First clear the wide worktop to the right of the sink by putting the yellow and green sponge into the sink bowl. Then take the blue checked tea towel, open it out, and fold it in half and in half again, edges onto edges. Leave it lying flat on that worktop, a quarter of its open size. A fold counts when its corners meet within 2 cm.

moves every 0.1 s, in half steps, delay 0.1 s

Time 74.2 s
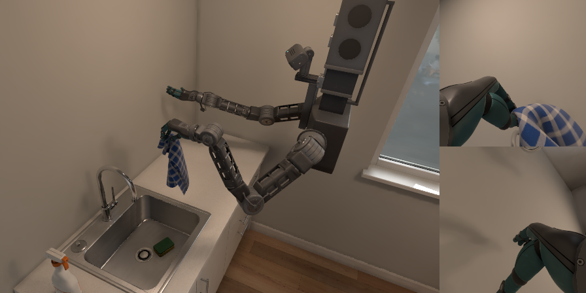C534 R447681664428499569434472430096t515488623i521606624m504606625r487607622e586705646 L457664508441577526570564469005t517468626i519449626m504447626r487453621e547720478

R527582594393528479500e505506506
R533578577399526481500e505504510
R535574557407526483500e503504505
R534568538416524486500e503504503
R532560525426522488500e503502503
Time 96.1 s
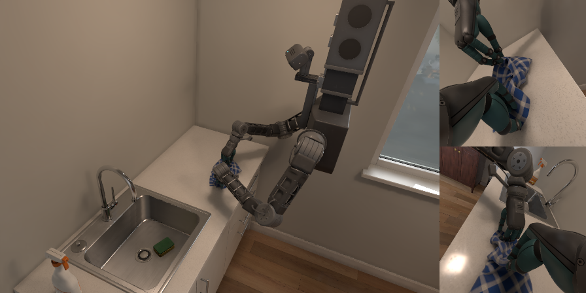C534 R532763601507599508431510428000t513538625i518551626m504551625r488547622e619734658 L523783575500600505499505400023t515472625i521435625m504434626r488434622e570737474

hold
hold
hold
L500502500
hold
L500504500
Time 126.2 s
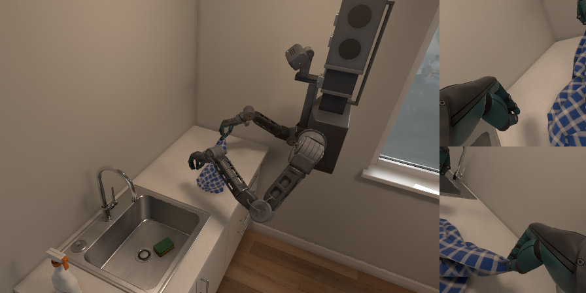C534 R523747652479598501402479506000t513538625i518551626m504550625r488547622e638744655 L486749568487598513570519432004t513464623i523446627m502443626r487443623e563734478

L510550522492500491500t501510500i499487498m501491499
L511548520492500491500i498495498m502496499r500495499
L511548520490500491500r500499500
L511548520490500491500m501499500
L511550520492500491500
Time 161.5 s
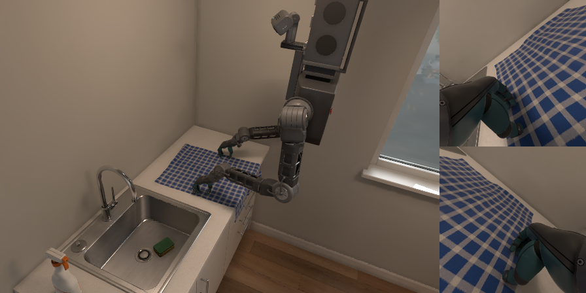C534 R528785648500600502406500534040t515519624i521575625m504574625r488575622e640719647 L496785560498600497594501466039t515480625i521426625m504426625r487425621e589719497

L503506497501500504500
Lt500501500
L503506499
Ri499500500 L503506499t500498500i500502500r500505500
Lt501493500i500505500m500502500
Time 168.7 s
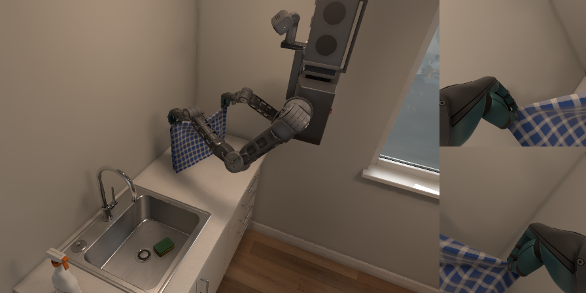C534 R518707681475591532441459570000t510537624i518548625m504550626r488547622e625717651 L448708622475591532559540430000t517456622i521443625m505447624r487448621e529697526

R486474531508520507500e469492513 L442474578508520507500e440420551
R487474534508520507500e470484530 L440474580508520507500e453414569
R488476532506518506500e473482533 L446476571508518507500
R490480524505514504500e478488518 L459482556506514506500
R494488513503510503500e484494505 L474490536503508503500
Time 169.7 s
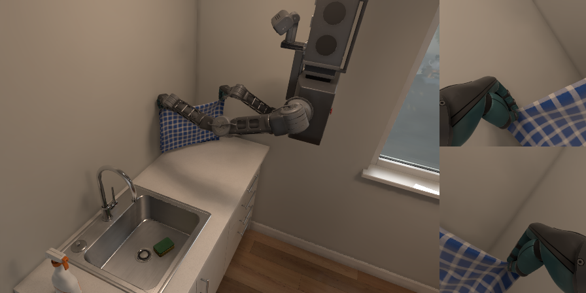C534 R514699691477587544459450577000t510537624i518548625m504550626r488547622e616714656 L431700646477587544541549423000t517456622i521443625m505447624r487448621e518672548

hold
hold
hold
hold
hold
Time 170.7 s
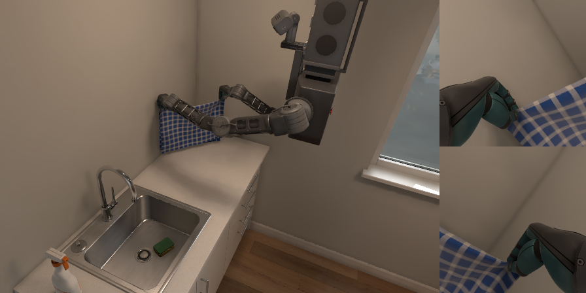C534 R514699691477587544459450577000t510537624i518548625m504550626r488547622e616714656 L431700646477587544541549423000t517456622i521443625m505447624r487448621e518672547

hold
hold
hold
hold
hold
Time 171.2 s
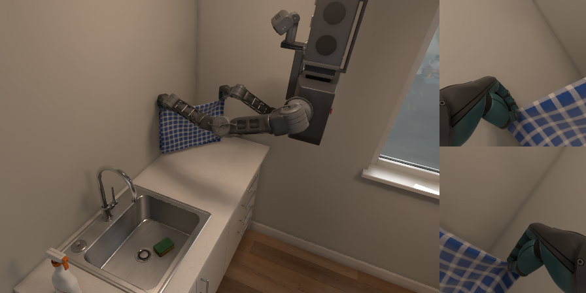C534 R514699691477587544459450577000t510537624i518548625m504550626r488547622e616714656 L431700646477587544541549423000t517456622i521443625m505447624r487448621e518672547

hold
hold
hold
hold
hold
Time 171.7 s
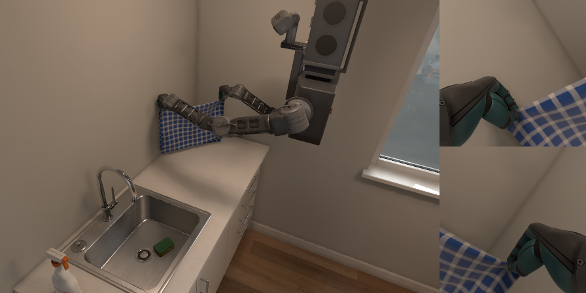C534 R514699691477587544459450577000t510537624i518548625m504550626r488547622e616714656 L431700646477587544541549423000t517456622i521443625m505447624r487448621e518672547

hold
hold
hold
hold
hold
hold
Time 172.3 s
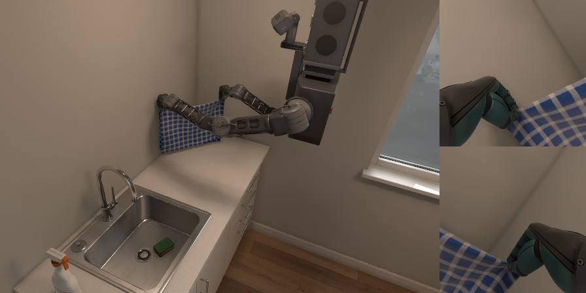C534 R514699691477587544459450577000t510537624i518548625m504550626r488547622e616714656 L431700646477587544541549423000t517456622i521443625m505447624r487448621e518672547

hold
hold
R510516482 L510516482
R523536461 L521534460501500503500
R534554439 L532554437
R539560428 L537558428
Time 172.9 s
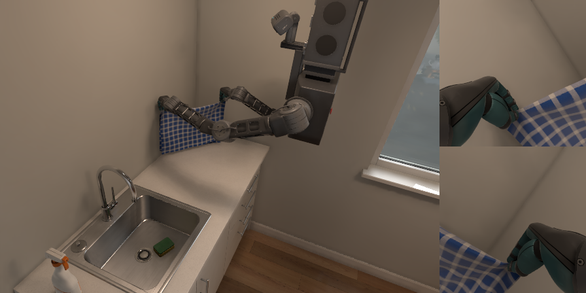C534 R518704685477587544459450577000t510537624i518548625m504550626r488547622e622717653 L434705640476587544541550424000t517456622i521443625m505447624r487448621e520682538

R541562421 L541560421500498500500
R545560418e558512468 L545560418
R545560418e555510471 L542560419
R543560421500498500500 L540560420
R540560426 L538560426
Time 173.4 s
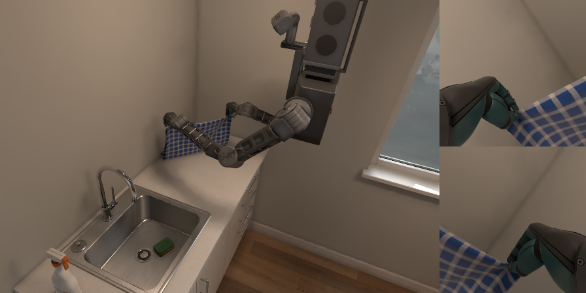C534 R528719666476587544459450576000t510537624i518548625m504550626r488547622e634720645 L444719622476587544541550424000t517456622i521442625m505447624r487448621e528696519

R535558435498498499500 L535560434498500499500
R531560441497498497500 L532560439
R531562442497498497500 L531562441498500499500
R531562442498496499500 L531562441499500497500
R532562445498496499500e529496488 L531562442499500497500
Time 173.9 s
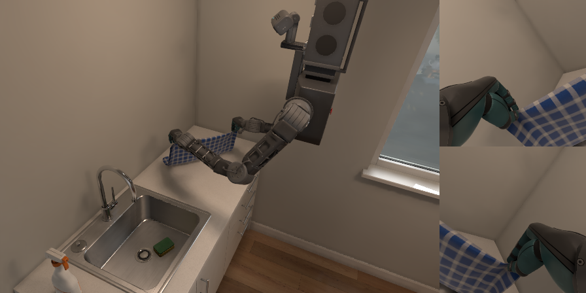C534 R538737647476588542457452576000t510537624i518548625m504550626r488547622e648720637 L455737602476587543542549423000t517456622i521442625m505447624r487448621e540704498

R532564445497496497500e524496489 L531564442496500499500
R530564444e513498500 L531564442
R531562442496498499500e504500508 L531564442499500497500
R530560444498496499500e506500500 L529562442499500497500
R530562444499496497500e509498484 L529562442496498499500
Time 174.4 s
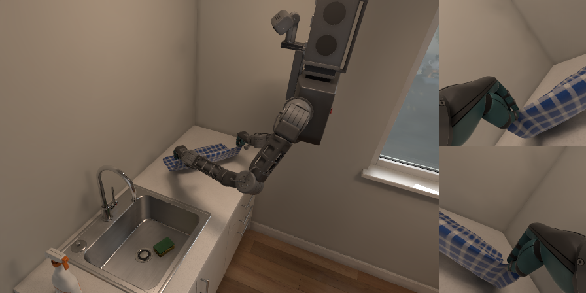C534 R546754632476589540454454576000t510537624i518548625m504550626r488547622e651720636 L463754586477588541543547423000t517456622i521442625m505447624r487448621e548706487

R531564442497496497500e510498476 L531564441
R531562442e508500473 L531564441498500499500
R532560445496498499500 L532564443499500497500
R530558444496498499500 L530560444
R529554446 L529554446498500499500
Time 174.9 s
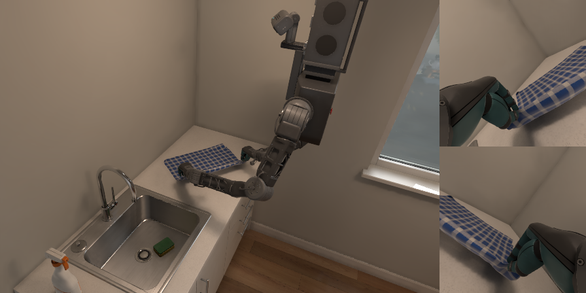C534 R554769618476590537452456575000t510537624i518548625m504550626r488547622e653719631 L471769572478589539544545422000t517456622i521442625m505447624r487448621e557708482

R528550450 L527550448
R525542453 L525544453
R520532464 L520536462
R515524473 L515524473
R507512485 L507512485
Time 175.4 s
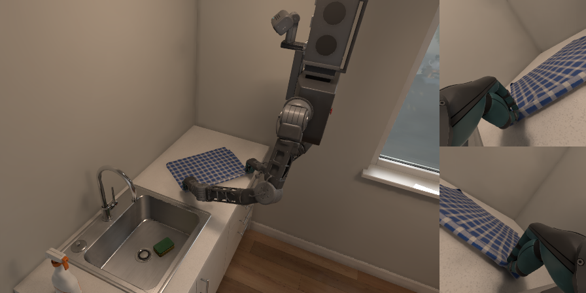C534 R561781605476590537451456575000t510537624i518548625m504550626r488547622e652719623 L478782559478590539544544422000t517456622i521442625m505447624r487448621e567711482

hold
R500500500 L500500500
hold
hold
hold
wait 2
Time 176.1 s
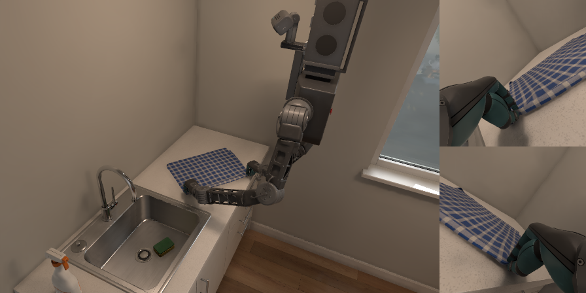C534 R562783604476590536451456575000t510537624i518548625m504550626r488547622e652719622 L479783557478590538544544422000t517455622i521442625m505447624r487448621e568711482

Rt506521492i502489495m501495496r499502500
Rt505508497i503500500m500504499r499510501
Rt505494500i502515501m500514500r500515500
Rt504488500i501518500r500515500
Rt502485501i501518500m500513500r501509499
Rt500492501i501509500r500508500
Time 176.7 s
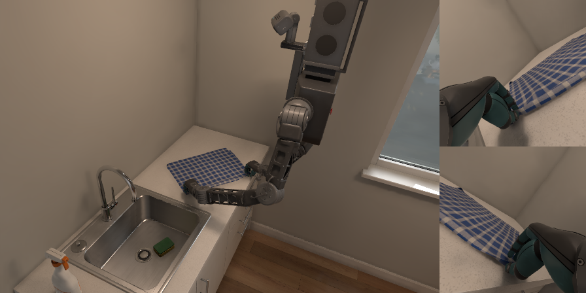C534 R562783604476590536451456575018t515530624i520563625m504562626r487563622e652719622 L479783557478590538544544422000t517455622i521442625m505447624r487448621e568711482

Rt500497500r500505500
Ri500499500
Ri500499500
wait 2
R500498500
hold
R500498500
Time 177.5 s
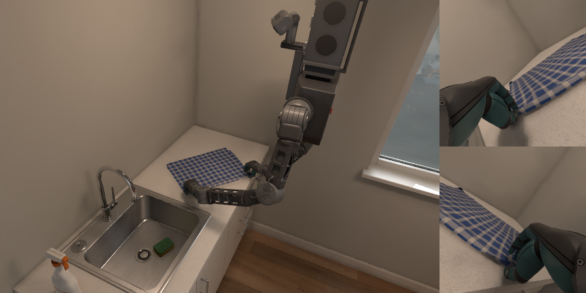C534 R562782604476590536451456575028t515525624i521568626m504568625r487569622e652719622 L479783557478590538544544422000t517455622i521442625m505447624r487448621e568711482

R500496500
R500494500498498499500
R500484500492498493500
R500468500481500486500
R494462506474500483500
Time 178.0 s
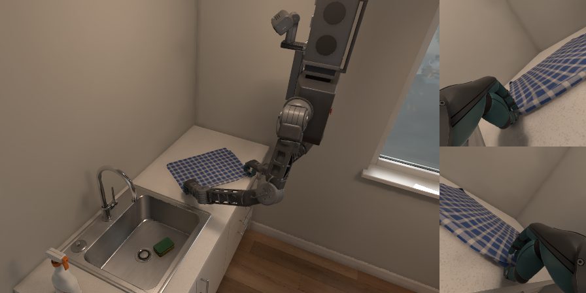C534 R562781603478591534449459576028t515525624i521568626m504568625r487569622e654719623 L479783557478590538544544422000t517455622i521442625m505447624r487448621e568711482

R484470518472500481500
R472486531474500482500e491502516
R462500542474500482500e473508525
R460508546476500482500e463510539
R467506538481500486500e463508537
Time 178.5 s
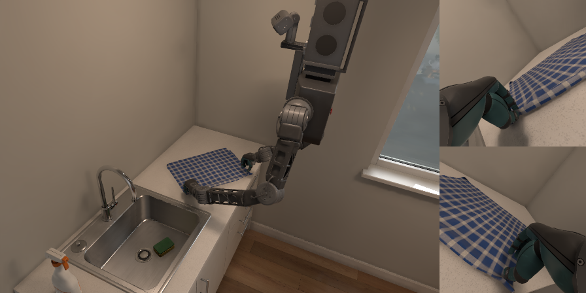C534 R557776609494599511445488583028t515525624i521568626m504568625r487569622e654719626 L479783557478590538544544422000t517455622i521442625m505447624r487448621e568711482

R478502523488500492500
hold
hold
hold
R500500500
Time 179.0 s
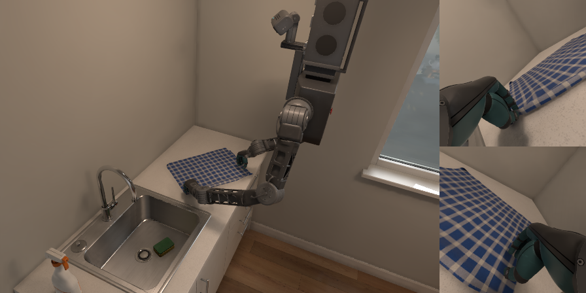C534 R553776614501600501445500583028t515525624i521568626m504568625r487569622e649720631 L479783557478590538544544422000t517455622i521442625m505447624r487448621e568711482

R500508500
R500522500
R500532500
R500532500
R501526503
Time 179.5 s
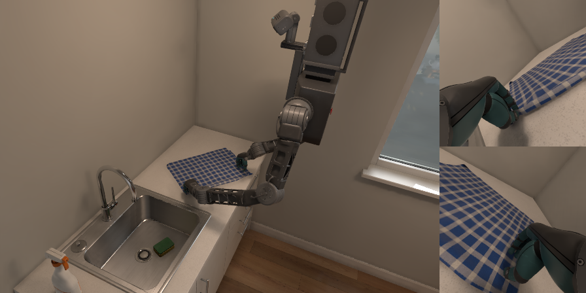C534 R553781614501600501445500583028t515525624i521568626m504568625r487569622e649720631 L479783557478590538544544422000t517455622i521442625m505447624r487448621e568711482

hold
hold
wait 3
R500502500
R500504500
hold
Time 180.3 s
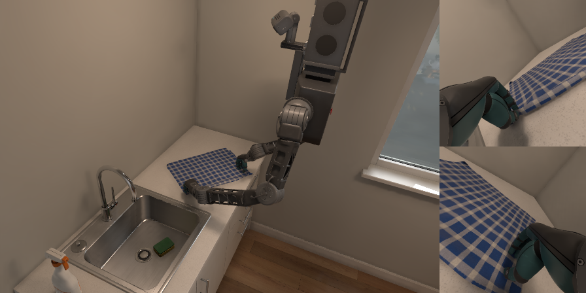C534 R553784614501600501445500583028t515525624i521568626m504568625r487569622e648720631 L479783557478590538544544422000t517455622i521442625m505447624r487448621e568711482

R500502500
R500504500
hold
R500504500
hold
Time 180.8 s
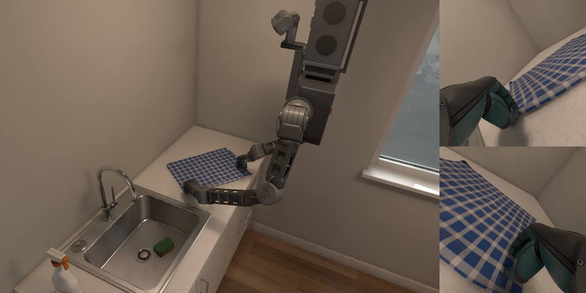C534 R553785614501600501445500583028t515525624i521568625m504568625r487569622e648720631 L479783557478590538544544422000t517455622i521442625m505447624r487448621e568711482

hold
Rt500504500i500495500m500495500r500494500
hold
R501504498501500498500t500504500i500494500m500495500r500494500
Rt500504500i500494500m500495500r500494500
R503502499t500504500i500494500m500495500r500494500
Rt500504500i500493500m500495500r500494500
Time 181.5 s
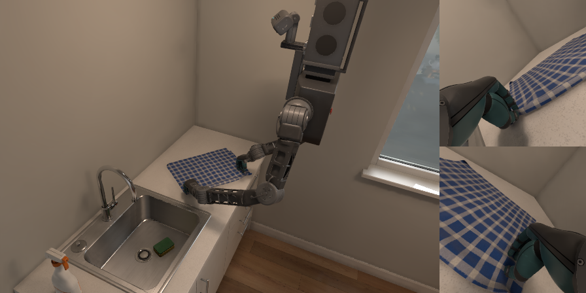C534 R552785614501600501445500583018t515529624i521562626m504562625r487561622e648720631 L479783558478590538544544422000t517455622i521442625m505447624r487448621e568711482

R503504499t500504500i500493499m500495500r500494500
Rt500504500i500492499m500495500r500494500
Rt500505500i500493499m500495500r500494500
Rt500505500i500494500m500494500r500494499
Rt500506500i500493499m500494500
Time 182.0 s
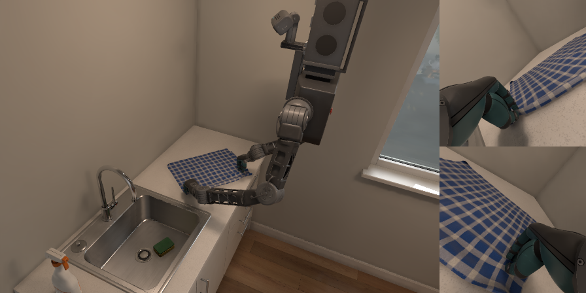C534 R552785614501600501445500583006t515533625i521554626m504554626r487552622e648720631 L479783558478590538544544422000t517455622i521442625m505447624r487448621e568711482

R502502501t500502499m500493499
Rt501511497i499493498m501496498r500499500
Rt502521493i498490496m501494497
Rt503527490i498487494m501494496
hold
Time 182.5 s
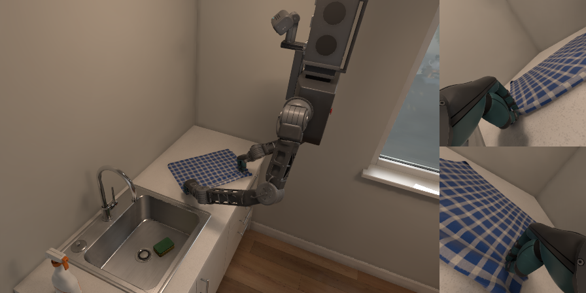C534 R552784614502600501445500583000t515536625i521550625m504549626r487547621e648720631 L479783557478590538544544422000t517455622i521442625m505447624r487448621e568711482

hold
hold
R502492501
R503480499
R505478489
R510482480
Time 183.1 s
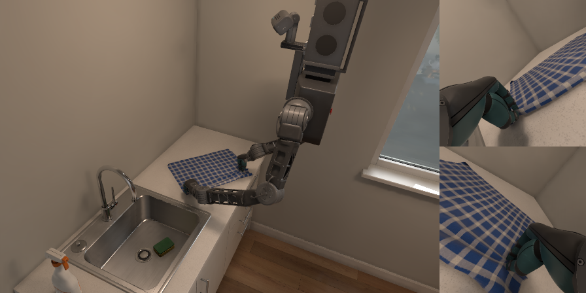C534 R553782614502600501445500583000t514537625i520551626m504549625r487547621e648720631 L479783557478590538544544422000t517455622i521442625m505447624r487448621e568711482

R514492475
R514498475
R511502478
R509502484
R505500491
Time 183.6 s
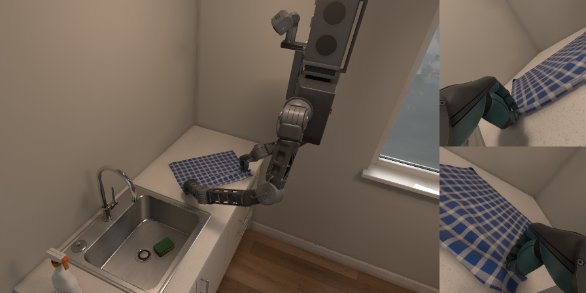C534 R556780608502600501445500583000t514537625i520551626m504549625r487547621e650720628 L479783557478590538544544422000t517455622i521442625m505447624r487448621e568711482

hold
hold
hold
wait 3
R500508500
R500516500
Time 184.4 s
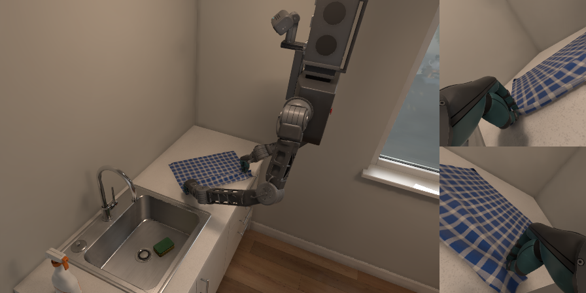C534 R556781607502600501445500583000t514537625i520551626m504549625r487547621e651720627 L479783557478590538544544422000t517455622i521442625m505447624r487448621e568711482

R500520500
R500518500
R500510500
hold
hold
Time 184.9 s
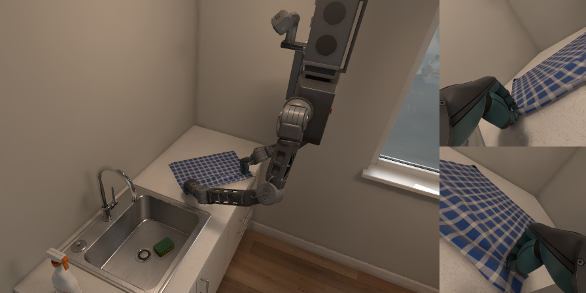C534 R556784607502600501445500583000t514537625i520551626m504549625r487547621e650720627 L479783557478590538544544422000t517455622i521442625m505447624r487448621e568711482

hold
Rt503521492i500488495m500496497r500502500
R503502497t502508496i501500499m500505499r500509501
R504502495t501493499i501513500m500515500r500520502
R504500495t501487500i501516500m500512500r500514500
R504500495t500485501i500516499m500514500r501508499
R504500495t500492501i500508500m500508500r500506499
R504500493r500505500
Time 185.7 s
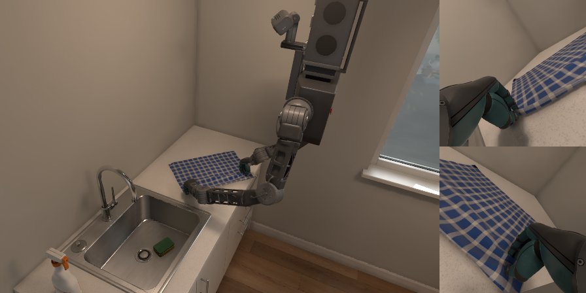C534 R557785606502600501445500583026t515526624i521567625m504566625r488564622e651720626 L479783557478590538544544422000t517455622i521442625m505447624r487448621e568711482

R504500495
R504500495i500499500
R504502495
R504502495
hold
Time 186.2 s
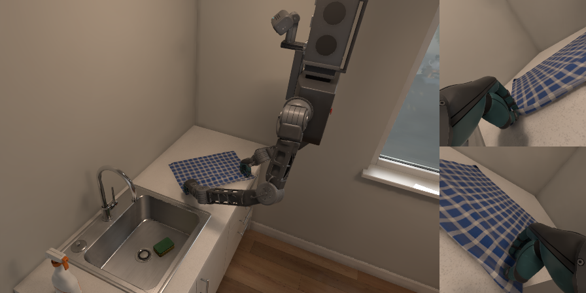C534 R558785604502600501445500583028t515525624i521568625m504569625r487569622e651720626 L479783557478590538544544422000t517455622i521442625m505447624r487448621e568711482

hold
hold
Rt500487500i500511500m500511500r500511500 Lt500491496i499510496m500500499r500498501
R500500500t499485500 Lt499506501i500497499m499490501r499487502
Rt500484500 Lt498524503i500483500m499483502r500476501
Rt500490499 Lt498530503i500481500m500480502r501480500
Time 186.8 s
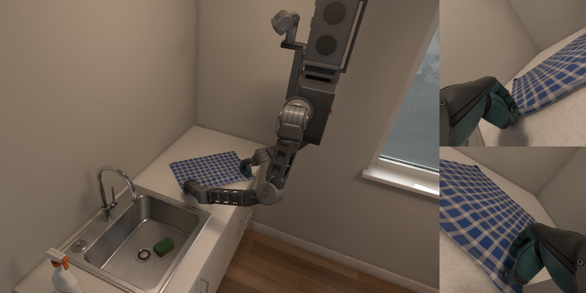C534 R558785604502600501445500583044t515517624i521577626m504577625r487577622e651720626 L479783557478590538544544422000t517456621i521442625m504444623r487444622e568711482

Rt500494499 Li500483501m500485501r501490499
L500500500t499513500i500492500m500490500r500492499
Rt500502500i500499500r500497500 Lt499511500
Rt500510501i500496500m500498500r500494500 Lt499511501
Rt501518500i500492499m500496500 Lt499512501
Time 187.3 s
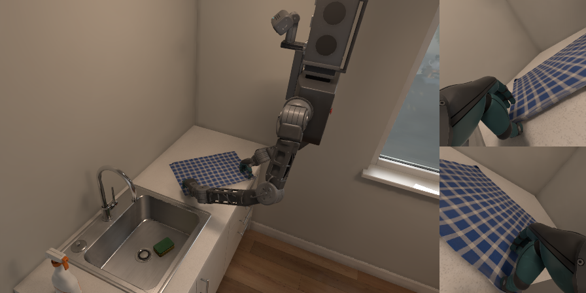C534 R558785604502600501445500583055t515509624i521579625m504580625r487578622e651720626 L478782558478590539544544422044t515480624i521421625m504421625r487420622e568711482

Rt501520498i500490498m500495499 Lt500512501
Rt501512498m500495499r500496500 Lt499512500
R503498499t499490501i500508501m500503501r500506500 L503506497t499512500
Rm500505501 Lt499513500
R501498498 L504504495
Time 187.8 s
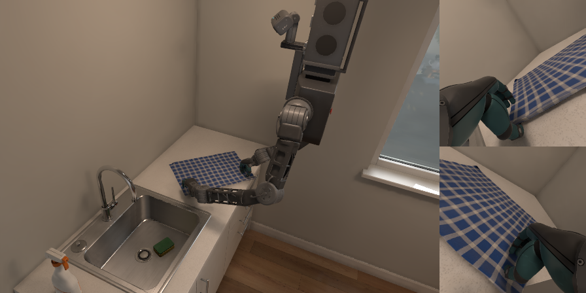C534 R558784604502600501445500583039t515522624i521574625m504576625r487576622e651720626 L478782558478590539544544422048t515484624i521421625m504421625r487420622e568711482

R500490500 L504496495497498495500t499512500
R497478501499496502500 L502484494495494488500t499511500
R494468505497494501500 L501468498493492483500e455452444
R490462505497492501500 L499458502491490481500t500496500e435432434
R486460506499492502500 L500458500492488479500t501491500e430426443
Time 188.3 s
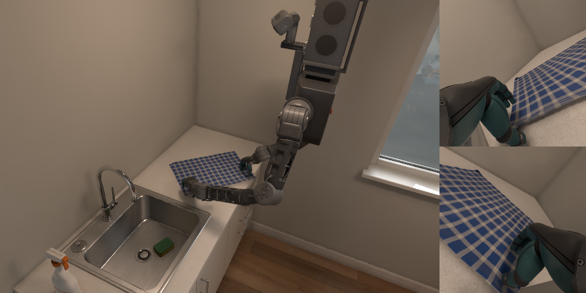C534 R558779605501600500442500582050t515514624i521579625m504579625r487580622e652719627 L479778557485593534551536422060t514496624i521421625m504421625r487420622e559702471

R473464513499490502500 L510466503494486479500e454444460
R455470524500486500500 L518472510497482482500t500495500e492476479
R442474532500484500500e459506531 L522476515500478487500e528512496
R425478539500482500500e435506553 L528480519501474490500
R410480547500482500500e424502556 L533484523500470492500
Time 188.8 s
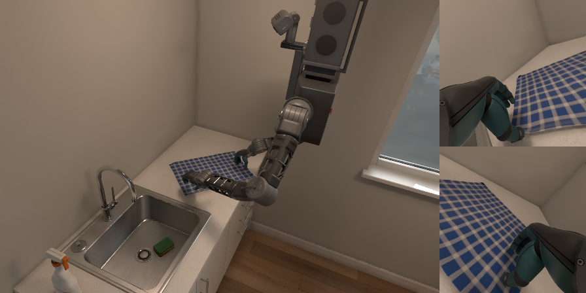C534 R548771609500600500434500575050t515514624i521579625m504579625r487580622e647720632 L482770558494596528566525429051t515487624i521421625m504421625r487420622e556696466

R402480551500480500500e422498549 L533488523500468492500
R405482550499480502500e420490557 L533490521498468493500
R403484549499480502500e420484555 L533492521498470493500
R407486551500478500500e431482541 L535494523498470493500
R425496539500474500500e450484533 L535498521496468492500
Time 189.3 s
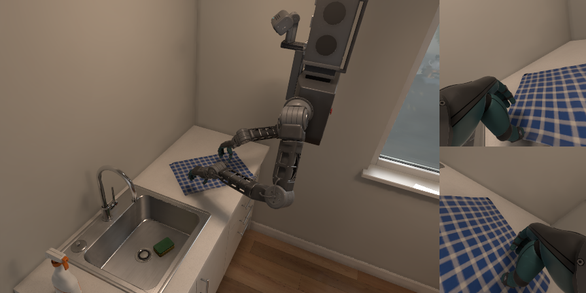C534 R521766623500600500420500560050t515514624i521579625m504579625r487580622e622718648 L492766565493596526586519453051t515486624i521421625m504421625r487420622e583713481

R447502530500470500500e470486530 L537502524494468494500
R464506522499466502500e486490525 L537506524492468493500
R470508516499462502500 L533506523492468493500e551514570
R474510515500462500500 L533510523490468493500e533508554
R472510514500462500500 L530510524489468495500e524506549
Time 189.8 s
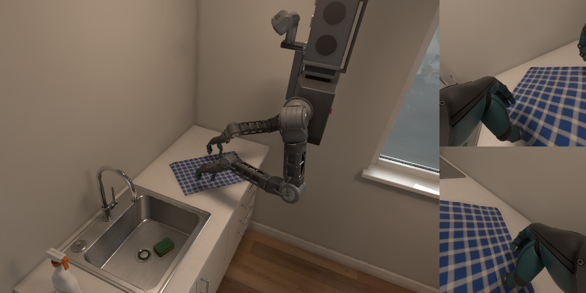C534 R509767629500600500407500536050t515514624i521579625m504579625r487580622e617715654 L500767570493598520597512477051t515486624i521421625m504421625r487420622e597718497

R474512515499462502500 L532512525489468495500e519504548
R476512516499462502500 L533514523490468493500e512504543
R476512516500462500500 L531514522490470493500e505504539
R474512515500462500500 L531512522490470493500e497504537
R474514515500462500500 L533512523490468493500e493504536
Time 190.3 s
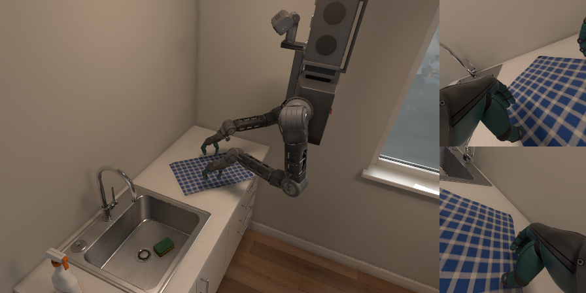C534 R501770634500600501400500498050t515514624i521579625m504579625r487580622e610708665 L509770576495600508600504509051t515486624i521421625m504421625r487420622e602720511

R474514515500462500500 L531512522490468493500e487504536
R474512515500462500500 L531514522490468493500e484502537
R476510516499464502500 L529512522491470495500e481502534
R481508513499472502500 L526510518493476496500e483502528
R487506508500480500500 L517508512495482496500e487502521
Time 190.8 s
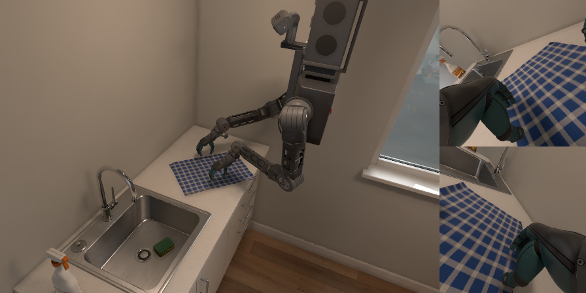C534 R495773637499600501406500467050t515514624i521579625m504579625r487580622e602702669 L517773581499600499594501535051t515486624i521421625m504421625r487420622e598720519

R493504502500490500500 L509504505497490497500
L504500501499498497500
L501500498
hold
hold
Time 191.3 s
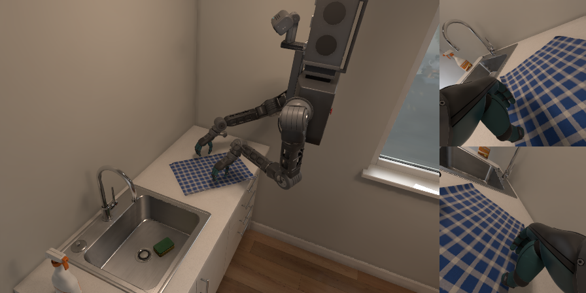C534 R493774638499600501409500458050t515514624i521579625m504579625r487580622e599701669 L519774582501600497590500543051t515486624i521421625m504421625r487420622e597720522

hold
hold
R503500499
hold
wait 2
R501524504501500498500 L504524499499502502500e488502486
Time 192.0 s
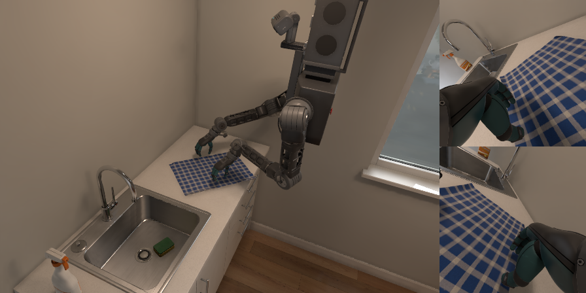C534 R494774638499600501409500458050t515514624i521579625m504579625r487580622e599701669 L519774582502600497591500542051t515486624i521421625m504421625r487420622e597720522

R501546509 L508544496499504504500e475504473
R503546505 L504544495e467504473
R501534503 L501532498e466502481
R500518500 L500518500e480502490
Le493500496
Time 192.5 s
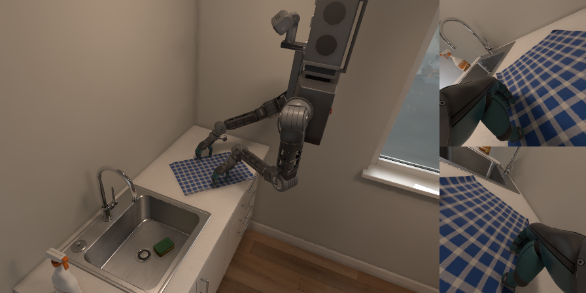C534 R494783640500600501409500458050t515514624i521579625m504579625r487580622e597702666 L520782582500600496591502541051t515486624i521421625m504421625r487420622e591721517

hold
hold
L500500500
R500502500 L500504500
R499504502 L500506500
